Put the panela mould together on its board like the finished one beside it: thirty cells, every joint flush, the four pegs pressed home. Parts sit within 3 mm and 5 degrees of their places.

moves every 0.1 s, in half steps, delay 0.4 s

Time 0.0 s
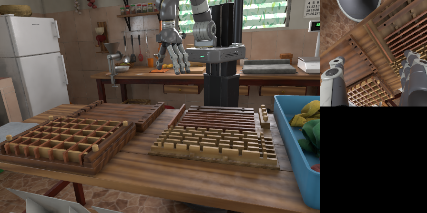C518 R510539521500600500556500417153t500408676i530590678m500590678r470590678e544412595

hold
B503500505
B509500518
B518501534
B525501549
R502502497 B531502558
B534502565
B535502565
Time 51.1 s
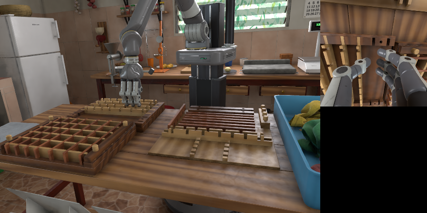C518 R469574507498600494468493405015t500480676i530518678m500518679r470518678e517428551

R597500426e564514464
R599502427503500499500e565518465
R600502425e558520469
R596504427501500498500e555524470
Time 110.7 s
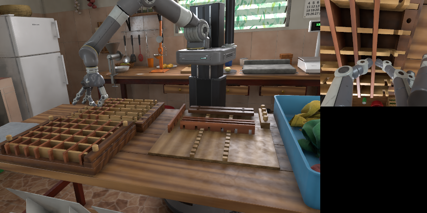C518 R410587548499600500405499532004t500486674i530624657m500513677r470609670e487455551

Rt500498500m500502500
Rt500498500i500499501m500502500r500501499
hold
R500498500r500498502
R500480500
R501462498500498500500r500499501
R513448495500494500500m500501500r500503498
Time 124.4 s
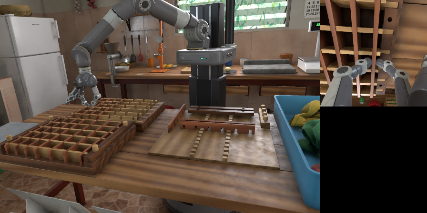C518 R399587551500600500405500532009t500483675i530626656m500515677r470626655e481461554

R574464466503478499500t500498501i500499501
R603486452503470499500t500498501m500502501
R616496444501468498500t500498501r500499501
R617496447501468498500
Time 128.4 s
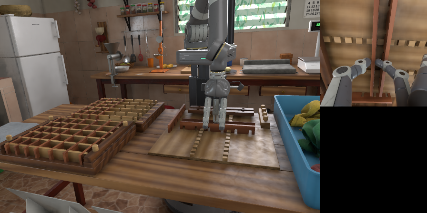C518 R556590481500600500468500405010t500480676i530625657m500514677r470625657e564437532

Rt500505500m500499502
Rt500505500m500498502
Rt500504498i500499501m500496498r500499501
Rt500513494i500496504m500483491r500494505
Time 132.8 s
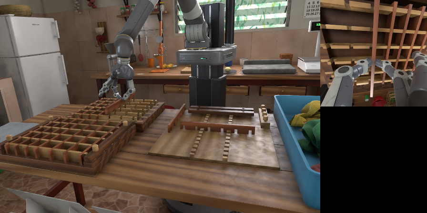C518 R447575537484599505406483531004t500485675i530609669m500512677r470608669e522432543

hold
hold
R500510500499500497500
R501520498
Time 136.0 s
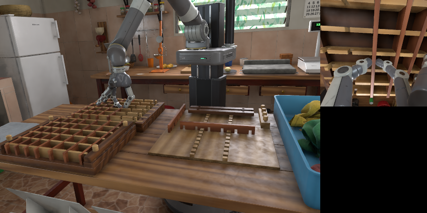C518 R447586535499600500405499532009t500484675i530626656m500515677r470623658e508439545

R516448491501494498500
R534446479501484498500t500499500i500499501m500501500r500499500
R563464461500472500500t500498501m500502501
R593484445500462500500r500501499
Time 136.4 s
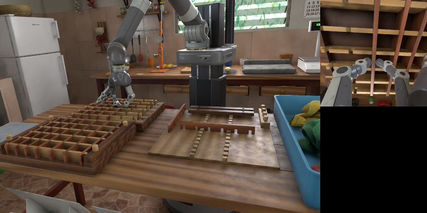C518 R447584536498600500405499532011t500482675i530626656m500516677r470625657e508438545

R605494436502456501500
R605496436501456498500m500501500e562482491
R605496439501456498500e557486491
R603496438501456498500
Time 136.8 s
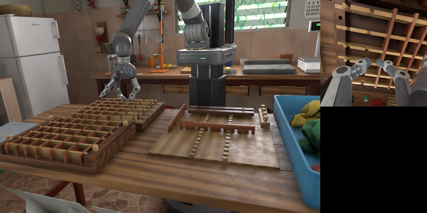C518 R457574529499600499401499517013t500481675i530625656m500517678r470623658e517430548

R606498437501456498500
R605498436501456498500
R605498436498456499500
R605500439498456499500
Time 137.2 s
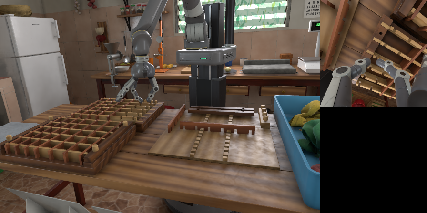C518 R481573516498600500402498482015t500480676i530625657m500518678r470625657e531425547

R604502440501456498500
R605502436501456498500
R605504436500456500500
R603504438498456499500
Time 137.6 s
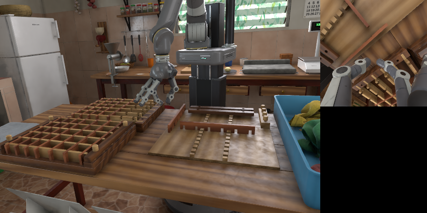C518 R504573502499600499413499450015t500480676i530625657m500518678r470625657e541424546

R605504439499456497500
R602506439501456498500
R593520445500462500500
R579532452498468499500
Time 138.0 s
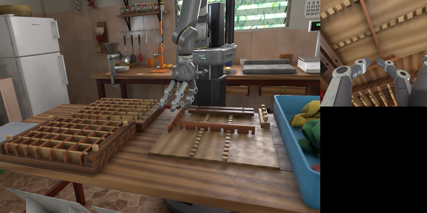C518 R527574488499600500435499424015t500480676i530625657m500518678r470625657e551425543

R546542471498480499500
R517544490
R500528500
R497508501498500499500
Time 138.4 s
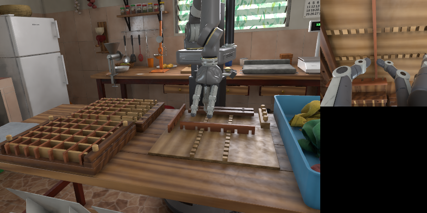C518 R549577475500600500462500408015t500480676i530625657m500518678r470625657e559430538

hold
hold
R499518502
R499536502
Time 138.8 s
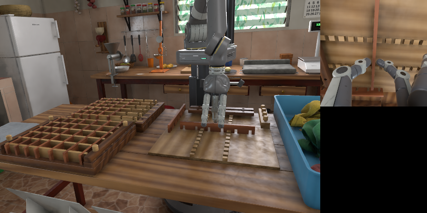C518 R553584473500600500467500405015t500480676i530625657m500518678r470625657e561436532

R499534504
R499520504
R499508504
hold
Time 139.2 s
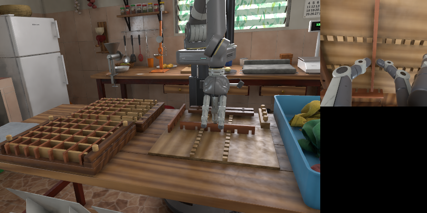C518 R553587473500600500468500405015t500480676i530625657m500518678r470625657e561437531

R500502500
hold
Rt500504500m500496500
Rt500505500m500495500
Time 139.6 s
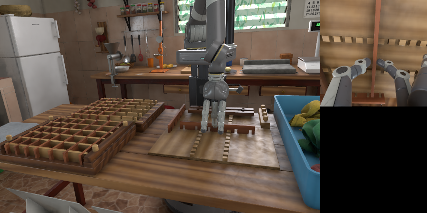C518 R553591474500600500468500405015t500480676i530625657m500518678r470625657e561440529

Rt500505500m500495500
Rt500505500m500495500
Rt500504498i500499501m500492497r500499501
Rt500512494i500494505m500479490r500494505
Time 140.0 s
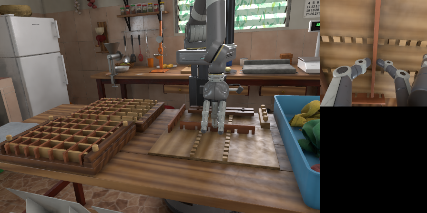C518 R553591474500600500468500405012t500482676i530625657m500516678r470625657e561440529

Rt500520489i500493506m500467481r500493506
Rt500521489i500493506m500466480r500492506
Rt500521490i500492506m500465481r500492506
Ri500492506r500492506
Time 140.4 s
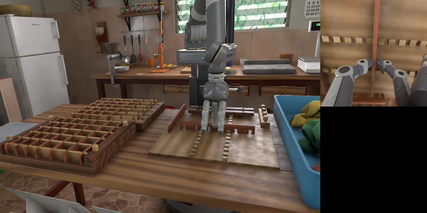C518 R553591473500600500468500405006t500485676i530624657m500514679r470624657e561440529

R502494501i500492506m500465480r500492505
R502478501i500492505r500492505
R501458503i500492505r500492505e510476521
R499442502r500492505
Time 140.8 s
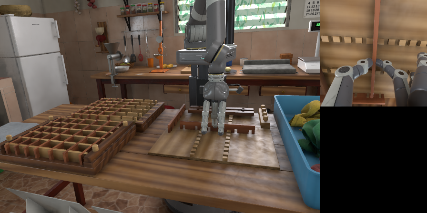C518 R553591473500600500468500405004t500487675i530615665m500513678r470614665e561440529

R496434502500502500500i500494503r500492505
R474432516500512500500
R447436534499526502500i500496502r500496502
R418458553498540503500i500495502r500499500
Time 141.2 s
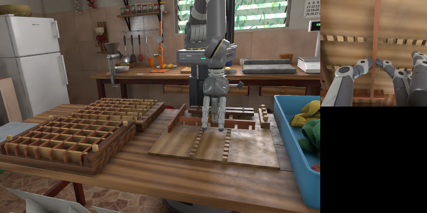C518 R553585474500600499468500405004t500487675i530605671m500513678r470605671e561437531

R401482563496548502500
R396494567496552502500i500496502r500499500
R394496570498552503500r500497501
R394496570498552503500
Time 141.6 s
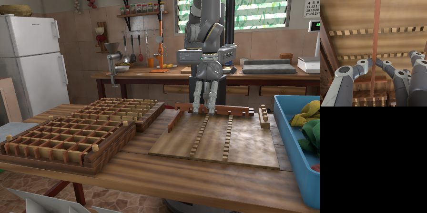C518 R545571479499600498455498411004t500487675i530600674m500513678r470598676e560427541

R393496567497552505500
R393498567498552506500
R394500570498552506500
R395502568500552507500
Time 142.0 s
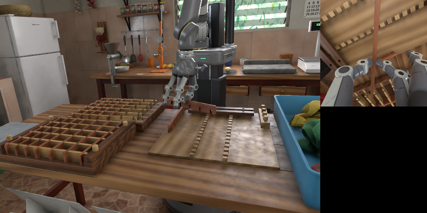C518 R522569494496600496424494435004t500487675i530595676m500513678r470596676e554421548

R393504567500552507500
R395506568501552506500
R395506568501552506500e469520481
R397506565500550507500
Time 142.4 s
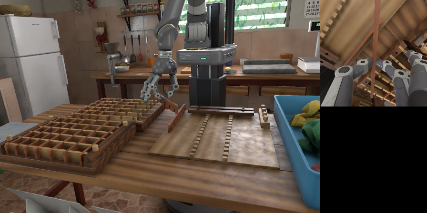C518 R498569509491600496405490471004t500487675i530595676m500513678r470595676e546420551

R405508561502546508500
R431520545502534504500
R463532523501518503500
R487524508501506503500
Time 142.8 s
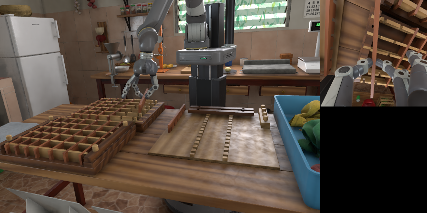C518 R474570524487599501401487511004t500487675i530595676m500513678r470595676e539422548

hold
hold
hold
Ri500508496r500508496
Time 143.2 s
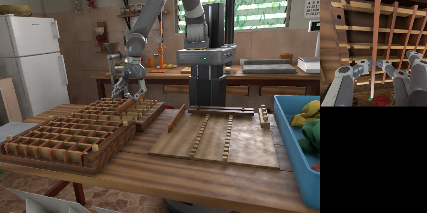C518 R462576532485599505406484532004t500487675i530595676m500513678r470595676e531428544

Rt500520491i500514492r500514492
Ri500514492r500514492
Ri500513491r500513492
Ri500513491r500513491
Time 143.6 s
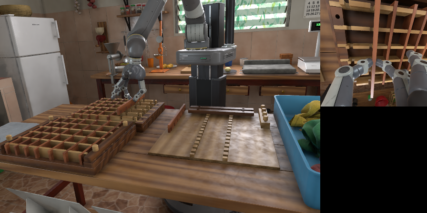C518 R461576532484599505406484531004t500487675i530595676m500513678r470595676e530429543

Ri500513490r500512491
Ri500510492r500510492
Ri500508493r500507495
hold
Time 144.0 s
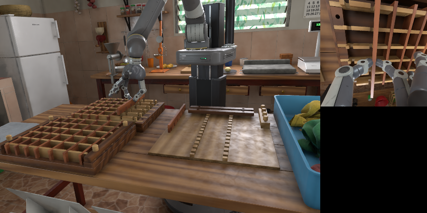C518 R461576532484599505406483531004t500487675i530612667m500513678r470612667e531429543

hold
R501512498499500497500
R501522498
R501516496499500497500
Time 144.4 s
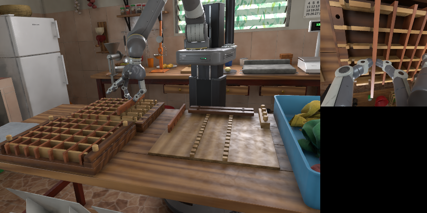C518 R462576532484599505406483531004t500487675i530625657m500513678r470624657e531429543

R499506494
R497506493
R499502494
R501504498
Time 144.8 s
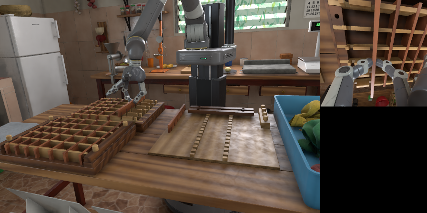C518 R462578532486599505406485531003t500487675i530626655m500513678r470625657e529430542

R501510503
R501518503
R502520501
R503514499
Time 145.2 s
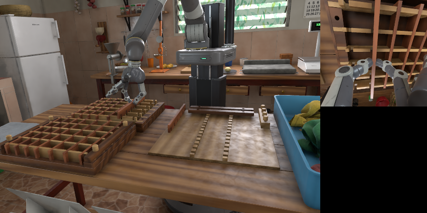C518 R461579530486599505406485531004t500487675i530626655m500513678r470625657e528431542

R507504497
R509506497
R509506497
R503508499497500491500
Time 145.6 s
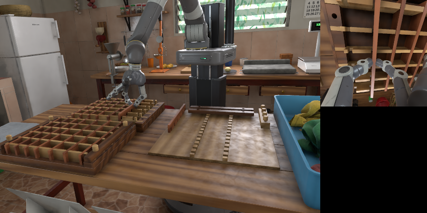C518 R462583531486599505406485531004t500487675i530626655m500513678r470625657e526433541

R496512502492500483500
R493518503494500481500
R496518502496500485500
R499510502496500492500
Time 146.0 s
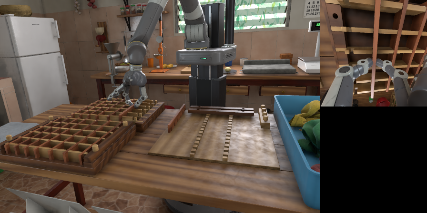C518 R463584530487599505406486531004t500487675i530626655m500514678r470625657e526433540

R499502502
hold
hold
R500502500501500498500t500510496m500481492r500501499
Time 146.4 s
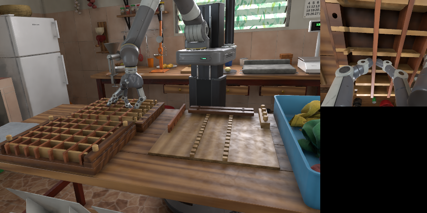C518 R462587531498600501405498532004t500487675i530626655m500514678r470625657e516435543

Rt500499500m500499500r500501500
Rt500498500m500501500
Rt500498500m500502500r500499501
Rt500497500m500503500
hold
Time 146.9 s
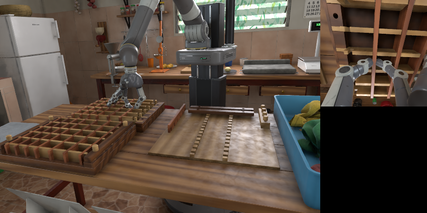C518 R462587531499600500405499532004t500487675i530626655m500514678r470625657e515435544

R500500500
Rt500498500i500499501
R500490500t500498500
R500470500
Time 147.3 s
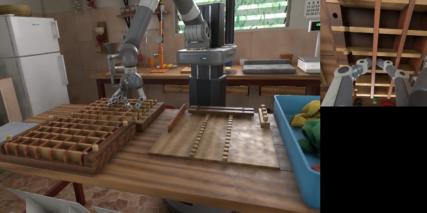C518 R462587531500600500405499532010t500484675i530626655m500517678r470624658e515435544

R503452499500496500500i500499501
R508442498500486500500t500499501
R519452494500468500500
R532474488500446500500
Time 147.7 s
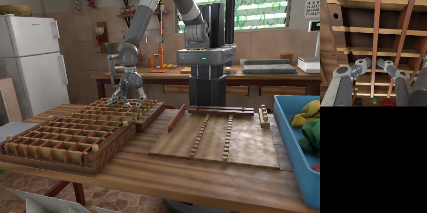C518 R462586531500600500405499532014t500481675i530626656m500518678r470624657e515435544

R541490487502432501500
R545494485501428498500
R544496482501428498500
R545498485500428500500
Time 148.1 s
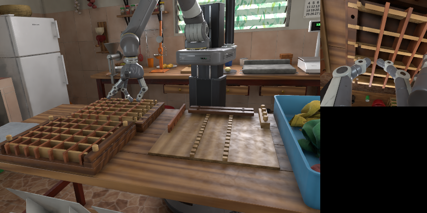C518 R465575530499600499401499514015t500480676i530625657m500518678r470624657e521427549

R545496485500428500500
R543496486501428498500
R543498483501428498500
R545498485500428500500
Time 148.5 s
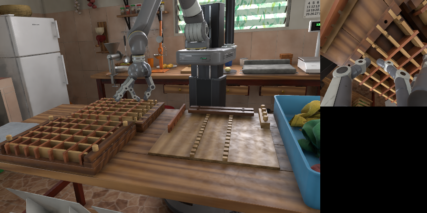C518 R475574526499600500409499459015t500480676i530625657m500518678r470624657e523423554

R545498485500428500500
R543498483500428500500
R543502483501428498500
R545502485501428498500
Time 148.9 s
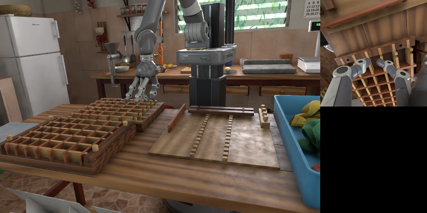C518 R484573523499600500445499417015t500480676i530625657m500518678r470624657e524421558

R545502485500430500500
R545502485500430500500
R545504485500428500500
R543504483500428500500
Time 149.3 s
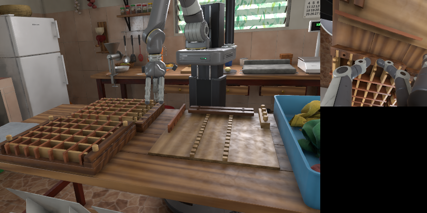C518 R494573519500600500498500400015t500480676i530625657m500518678r470624657e524419560

R543504483500428500500
R545504485501428498500e503502492
R543512486501432498500
R539526486500436500500
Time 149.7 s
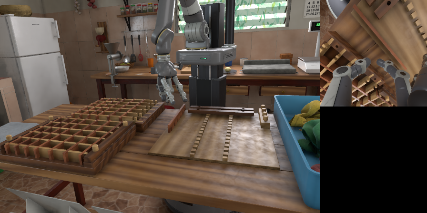C518 R504574516500600500551500414015t500480676i530625657m500518678r470624657e525419561

R528538490500452500500
R513544495500478500500
R504536498498494499500
hold
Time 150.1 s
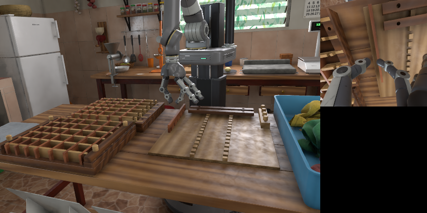C518 R514576513500600500588500453015t500480676i530625657m500518678r470624657e525419559

R499502502
hold
hold
R498520499
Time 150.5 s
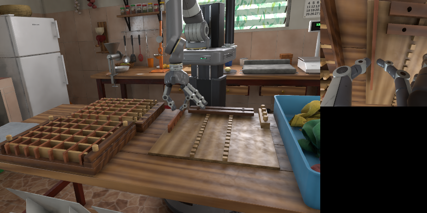C518 R517584511500600500595500469015t500480676i530625657m500518678r470624657e523425552

R498536499
R498534499
R500520500
R501508503
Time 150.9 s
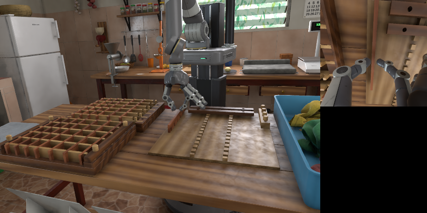C518 R516585511500600500595500469015t500480676i530625657m500518678r470624657e523425552

hold
R500500500
hold
Rt500505500m500495500
